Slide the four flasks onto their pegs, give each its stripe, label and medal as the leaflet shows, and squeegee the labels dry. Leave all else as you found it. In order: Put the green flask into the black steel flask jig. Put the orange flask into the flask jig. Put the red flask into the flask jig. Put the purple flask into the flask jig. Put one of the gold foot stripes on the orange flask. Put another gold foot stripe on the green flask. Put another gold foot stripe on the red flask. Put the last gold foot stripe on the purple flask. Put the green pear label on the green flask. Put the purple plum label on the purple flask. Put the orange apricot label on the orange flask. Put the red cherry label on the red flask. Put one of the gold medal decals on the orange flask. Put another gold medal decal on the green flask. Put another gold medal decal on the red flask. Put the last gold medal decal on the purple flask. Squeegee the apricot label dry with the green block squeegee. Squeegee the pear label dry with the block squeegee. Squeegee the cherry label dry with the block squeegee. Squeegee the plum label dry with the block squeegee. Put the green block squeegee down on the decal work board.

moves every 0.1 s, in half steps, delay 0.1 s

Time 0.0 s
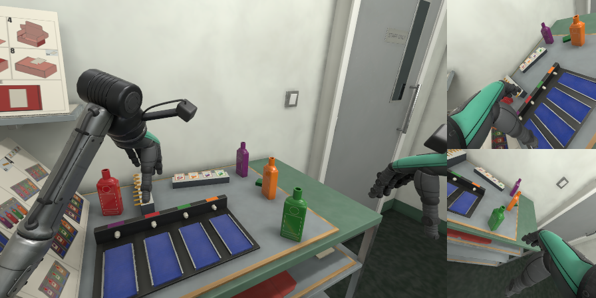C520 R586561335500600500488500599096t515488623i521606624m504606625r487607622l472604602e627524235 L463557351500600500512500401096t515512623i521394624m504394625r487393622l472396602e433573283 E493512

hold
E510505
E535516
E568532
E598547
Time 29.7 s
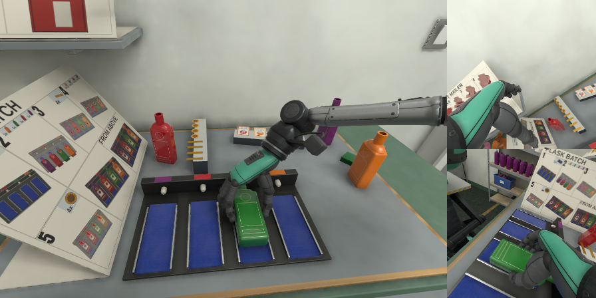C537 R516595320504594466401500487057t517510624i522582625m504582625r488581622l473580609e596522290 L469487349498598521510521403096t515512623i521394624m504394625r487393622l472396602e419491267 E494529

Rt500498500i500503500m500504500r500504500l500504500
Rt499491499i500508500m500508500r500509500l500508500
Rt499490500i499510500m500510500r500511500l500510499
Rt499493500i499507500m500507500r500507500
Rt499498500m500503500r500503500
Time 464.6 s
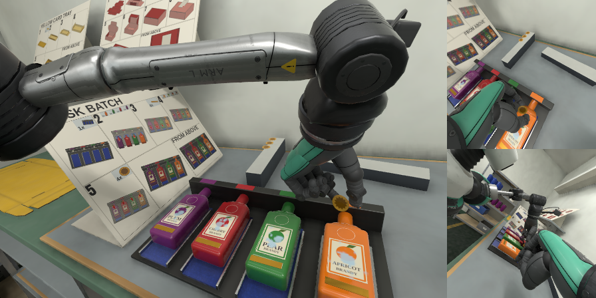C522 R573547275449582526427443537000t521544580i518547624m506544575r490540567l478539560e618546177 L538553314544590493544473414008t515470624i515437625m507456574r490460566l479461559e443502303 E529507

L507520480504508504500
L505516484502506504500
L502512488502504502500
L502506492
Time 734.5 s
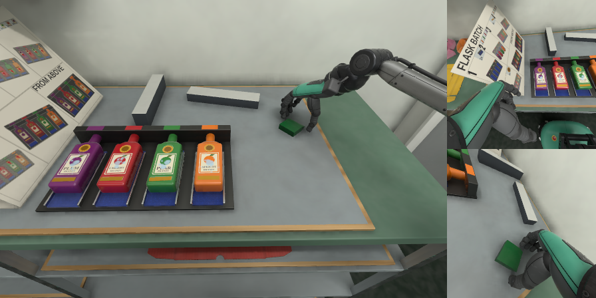C545 R554592370500600500433500575068t515505624i521588625m504588625r487589621l472591609e607549278 L404546285547587486537466413059t515503625i515404626m506456574r490460566l479461559e382525190 E499535

R484502484
R484502486
R486502488
R490502490
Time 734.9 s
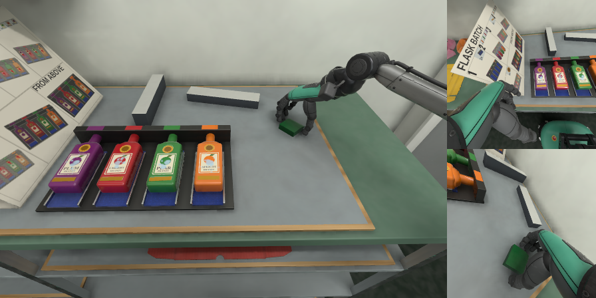C545 R550593367499600500433499574068t515505624i521588625m504588625r487589621l472591609e608550277 L404546285547587486537466413059t515503625i515404626m506456574r490460566l479461559e382525190 E499535

R492502492
R492500494
R494500494
hold
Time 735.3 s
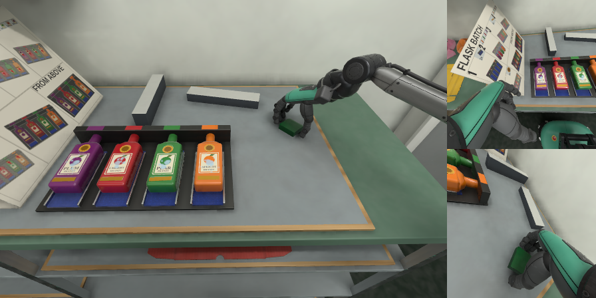C545 R548593365499600500433499574068t515505624i521588625m504588625r487589621l472591609e609550276 L404546285547587486537466413059t515503625i515404626m506456574r490460566l479461559e382525190 E499535

hold
hold
Rt500505500i500495500m500495500r500495500l501495501
hold
Rt500505500i500495500m500495500r500495500l500495500
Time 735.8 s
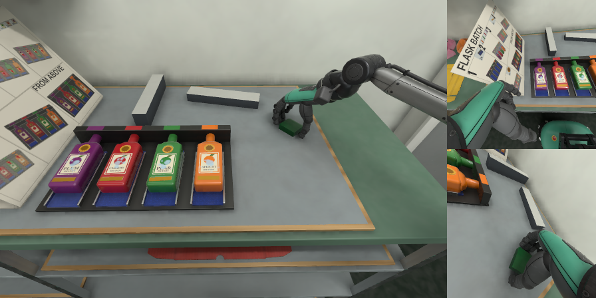C545 R548593365499600500433499574064t515507624i521586625m504586625r487587621l473588609e609550276 L404546285547587486537466413059t515503625i515404626m506456574r490460566l479461559e382525190 E499535

Rt500505500i500495500m500495500r500495500l500497500
Rt500504500i500495500m500495500r500495500l500497500
Rt500504500i500495500m500495500r500495500l500496500
Rt500504500i500495500m500495500r500495500
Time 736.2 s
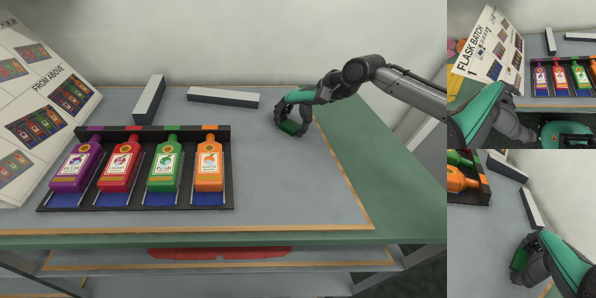C545 R548593365499600500433499574052t515513624i521580625m504580625r487581621l473583610e609550276 L404546285547587486537466413059t515503625i515404626m506456574r490460566l479461559e382525190 E499535

Rt500504500i500495500m500495500r500495500l500497500
Rt500499500i500498500m500498500r500495500l500497500
Rt500511499i500495499m500498499r500495500l500494500
Rt501523496i500490498m500496498r500498500
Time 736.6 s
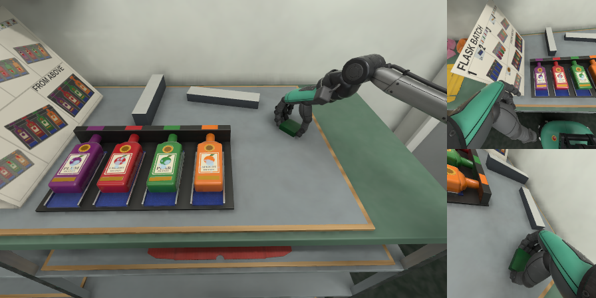C545 R548593365499600500433499574048t515513624i521576626m504576626r487575621l473579610e609550276 L404546285547587486537466413059t515503625i515404626m506456574r490460566l479461559e382525190 E499535

Rt502532492i500486497m500493498r500497500
Rr501496499
Rt501531492i499483497m500491498l500498500
Rm500490498
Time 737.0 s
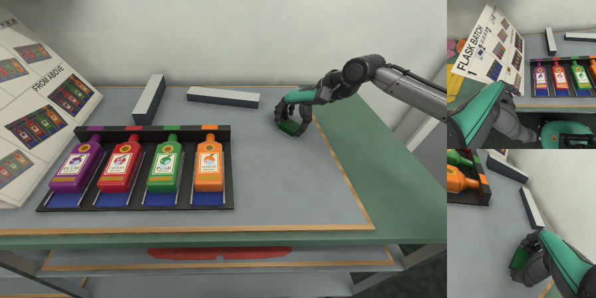C545 R548593365499600500433499574044t516517624i521577625m504577625r487576622l473574610e609550276 L404546285547587486537466413059t515503625i515404626m506456574r490460566l479461559e382525190 E499535

Rt501529492
Rt501530492
R500492498e502490502
R500480498498502500500
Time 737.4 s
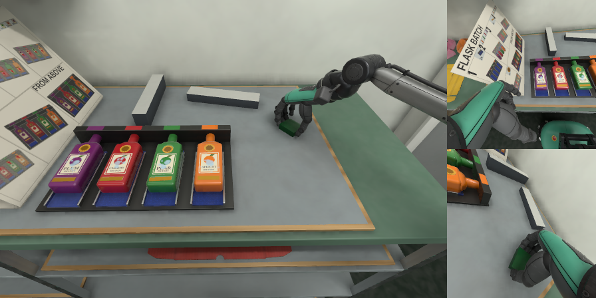C545 R548593365499600500433499574044t516517624i520576625m504576625r488576621l472573610e609550276 L404546285547587486537466413059t515503625i515404626m506456574r490460566l479461559e382525190 E499535

R502466496498502502500
R500456494498502506500
R498450490498506506500
R494442488496508508500
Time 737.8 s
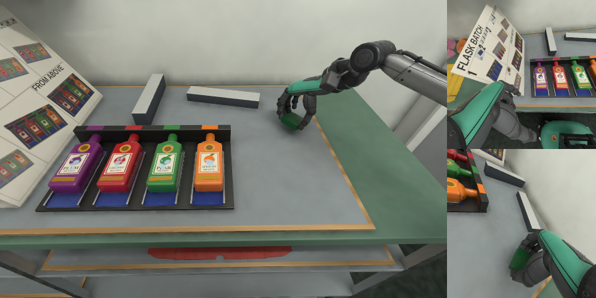C545 R548585364496600499434499575044t516517624i520576625m504576625r488576621l472573610e610547276 L404546285547587486537466413059t515503625i515404626m506456574r490460566l479461559e382525190 E499535

R486444480494510512500t500530492
R479456472494512516500
R471468465494516520500
R465478461492516520500
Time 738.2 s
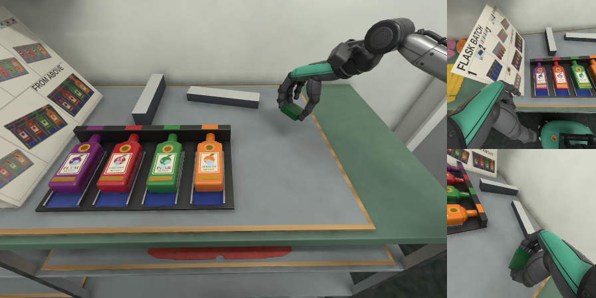C545 R544575359486599496441495581044t516517624i520576625m504576625r488576621l472573610e612544274 L404546285547587486537466413059t515503625i515404626m506456574r490460566l479461559e382525190 E499535

R463484459492516520500
R465486461492516520500
R467486463492516520500e516494480
R467486461492516520500
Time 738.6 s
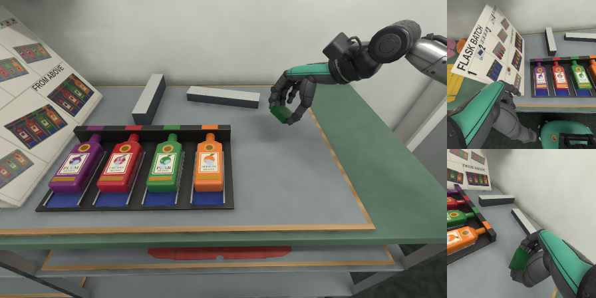C545 R535571350471595493453492588044t516517624i520576625m504576625r488576621l472573610e615545270 L404546285547587486537466413059t515503625i515404626m506456574r490460566l479461559e382525190 E499535

R465486459492516522500t499530492i500483496m501491498r500496499
R465488461492516522500
R465488463492516520500
R463488463492516520500
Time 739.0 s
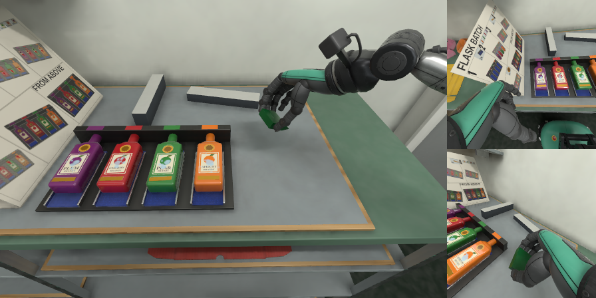C545 R527568342455589492466491594044t515517624i521576625m504576625r487576621l472573610e618544266 L404546285547587486537466413059t515503625i515404626m506456574r490460566l479461559e382525190 E499535

R457492463492516520500
R453498465492516520500
R449502467492514518500
R447506469494514516500
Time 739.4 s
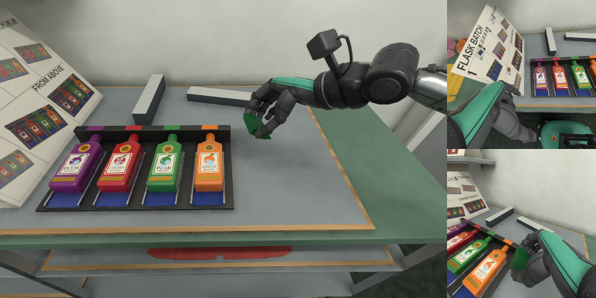C545 R517567334442581494479492597044t515517624i521576625m504576625r487576621l472573610e619545265 L404546285547587486537466413059t515503625i515404626m506456574r490460566l479461559e382525190 E499535

R447512471494512514500
R446516473496510514500
R446516475496510512500
R450516479496510510500e478520522
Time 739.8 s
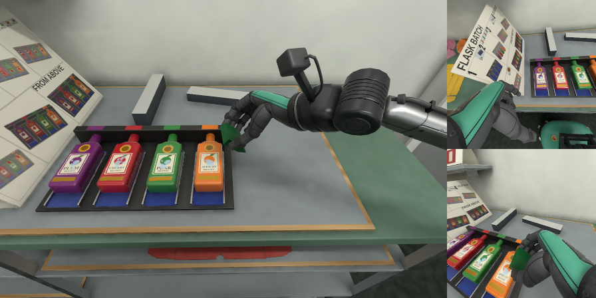C545 R504569328433574496488494599044t515517624i521576625m504576625r487576621l472573610e616550268 L404546285547587486537466413059t515503625i515404626m506456574r490460566l479461559e382525190 E499535

R458514483496508510500
R464512485498506508500
R472510488498506506500
R478508490498504506500
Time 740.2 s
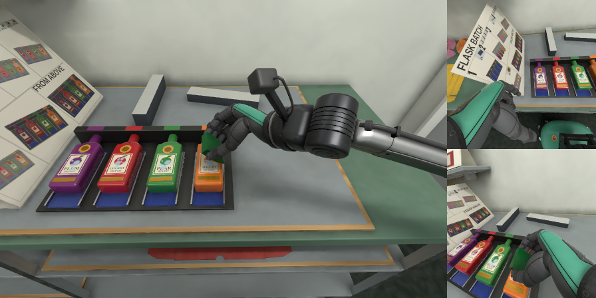C545 R495572325428569498494496600044t515517624i521576625m504576625r487576621l472573610e611555272 L404546285547587486537466413059t515503625i515404626m506456574r490460566l479461559e382525190 E499535

R484506492498502504500
hold
hold
hold
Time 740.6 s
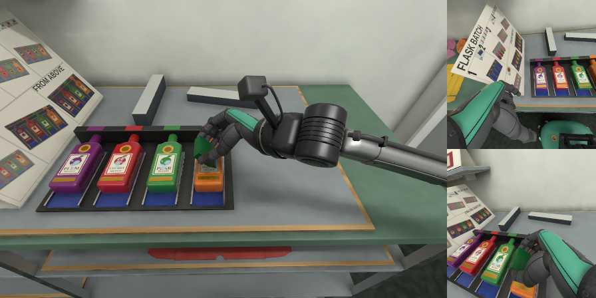C545 R492573324427568499496497600044t515517624i521576625m504576625r487576621l472573610e609557273 L404546285547587486537466413059t515503625i515404626m506456574r490460566l479461559e382525190 E499535

R502502500500502500500
R504506500500504500500t502530492i500483497
R502508498500504502500
R502508498
R500508500
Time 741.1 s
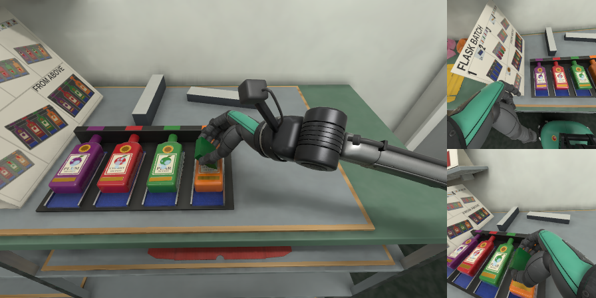C545 R493575324426567500498497600044t515517624i521576625m504576625r487576621l472573610e609558273 L404546285547587486537466413059t515503625i515404626m506456574r490460566l479461559e382525190 E499535

R500506500
R500504500
R500504498
hold
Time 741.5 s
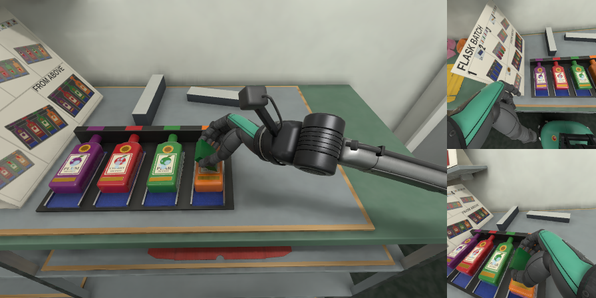C545 R493576324426567500498497600044t515517624i521576625m504576625r487576621l472573610e609559272 L404546285547587486537466413059t515503625i515404626m506456574r490460566l479461559e382525190 E499535

R502502500
hold
R500502500
hold
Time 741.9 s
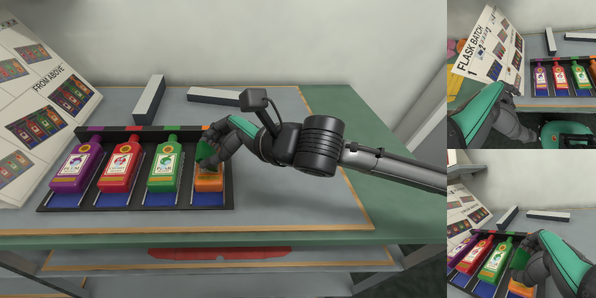C545 R493577324426567501498497600044t515517624i521576625m504576625r487576621l472573610e609559272 L404546285547587486537466413059t515503625i515404626m506456574r490460566l479461559e382525190 E499535

hold
R500500500
hold
R500502498
hold
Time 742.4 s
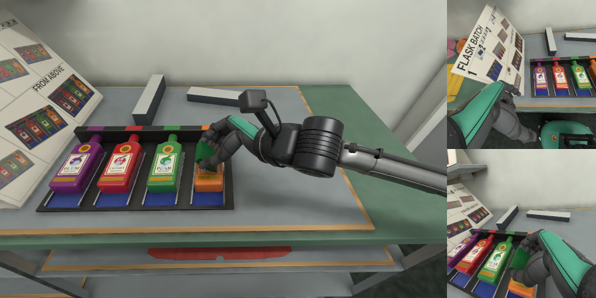C545 R493577324426567501498497600044t515517624i521576625m504576625r487576621l472573610e609559272 L404546285547587486537466413059t515503625i515404626m506456574r490460566l479461559e382525190 E499535

hold
R500502500
R500504500
R500498500
hold
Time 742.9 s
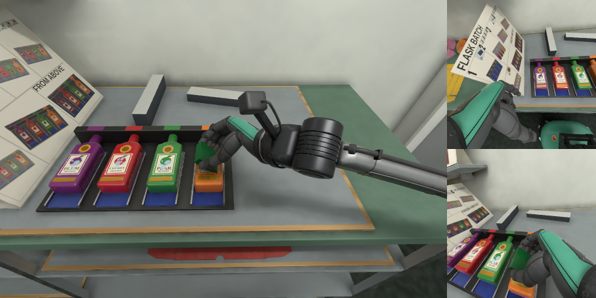C545 R493577324426567501498497600044t516517624i521576626m504576625r487576621l472573610e609560272 L404546285547587486537466413059t515503625i515404626m506456574r490460566l479461559e382525190 E499535

hold
hold
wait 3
R500502500
hold
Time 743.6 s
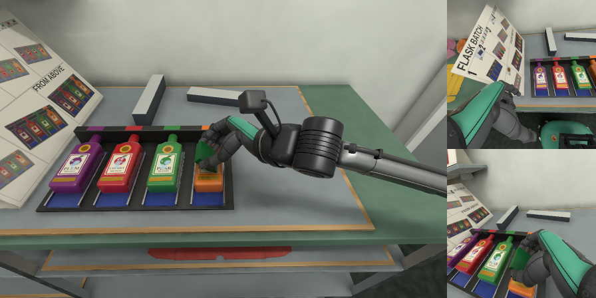C545 R493577324426567500498497600044t516517624i521576626m504576625r487576621l472573610e609559272 L404546285547587486537466413059t515503625i515404626m506456574r490460566l479461559e382525190 E499535

R502502500
R502502500
hold
R500502500
R498502500
R494502500
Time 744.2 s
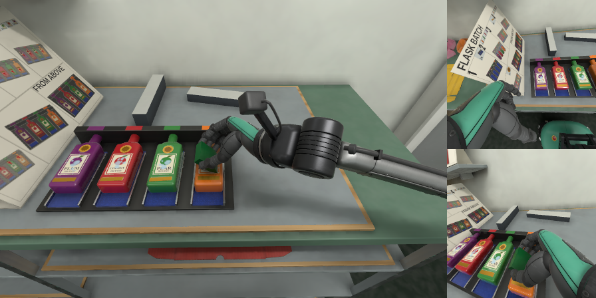C545 R493577324426567501498497600044t516517624i521576626m504576625r487576621l472573610e609560272 L404546285547587486537466413059t515503625i515404626m506456574r490460566l479461559e382525190 E499535

R492502500
R490500500
R488500500
R488500500
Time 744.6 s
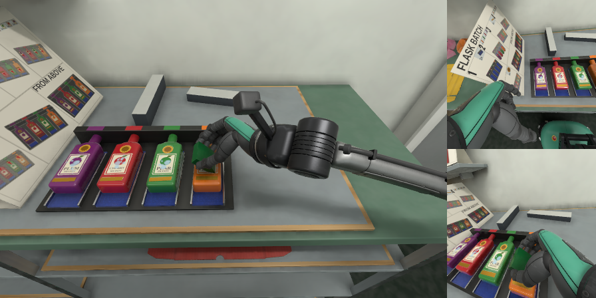C545 R491577324426567501498497600044t516517624i521576626m504576625r487576621l472573610e608560273 L404546285547587486537466413059t515503625i515404626m506456574r490460566l479461559e382525190 E499535

R490502500
R490502500
R488500500500500500500
R488500500
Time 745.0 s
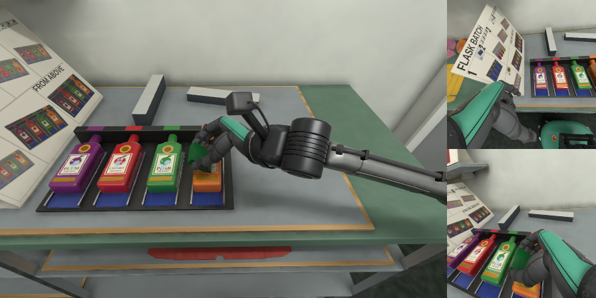C545 R489578324426567501498497600044t516517624i521576626m504576625r487576621l472573610e606561274 L404546285547587486537466413059t515503625i515404626m506456574r490460566l479461559e382525190 E499535

R488502500
R488502500
R488500500
R490500500
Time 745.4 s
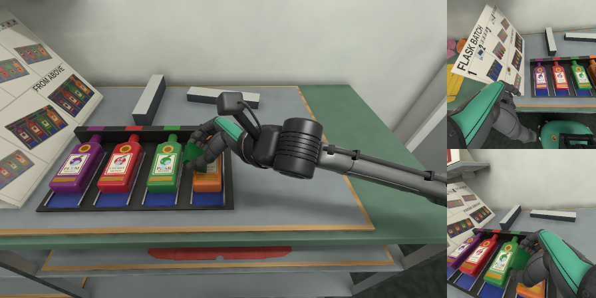C545 R487578324426568501498497600044t516517624i521576626m504576625r487576621l472573610e604562276 L404546285547587486537466413059t515503625i515404626m506456574r490460566l479461559e382525190 E499535

R490500500
R488502500
R488502500
R490500500
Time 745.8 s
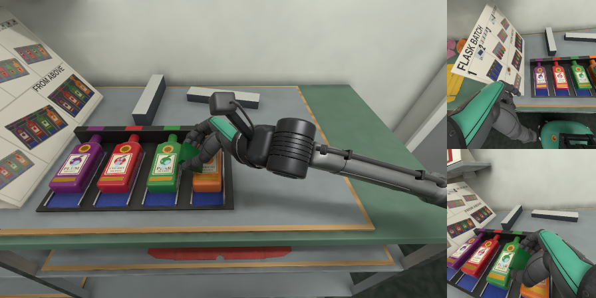C545 R484578324426568501498497600044t516517624i521576626m504576625r487576621l472573610e602563277 L404546285547587486537466413059t515503625i515404626m506456574r490460566l479461559e382525190 E499535

R490500500
R490500500
hold
hold
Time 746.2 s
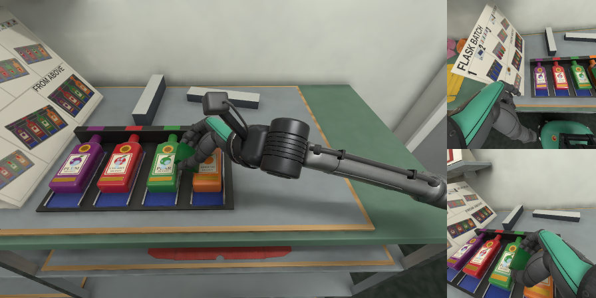C545 R483578324426568501498497600044t516517624i521576626m504576625r487576621l472573610e600564279 L404546285547587486537466413059t515503625i515404626m506456574r490460566l479461559e382525190 E499535

hold
R498502500
R496502500
R494500500
R494500500
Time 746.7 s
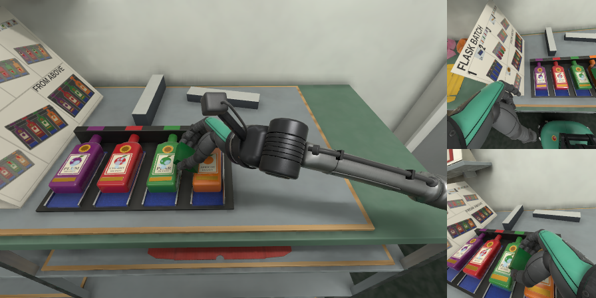C545 R482578324426568501498497600044t516517624i521576626m504576625r487576621l472573610e600564279 L404546285547587486537466413059t515503625i515404626m506456574r490460566l479461559e382525190 E499535

R494502500
R492500498
R494500498
hold
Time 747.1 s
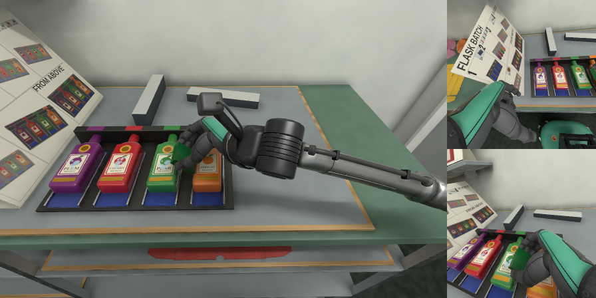C545 R481578323426568501498497600044t516517624i521576626m504576625r487576621l472573610e598564279 L404546285547587486537466413059t515503625i515404626m506456574r490460566l479461559e382525190 E499535

hold
R498494500
R500486500
R506482502
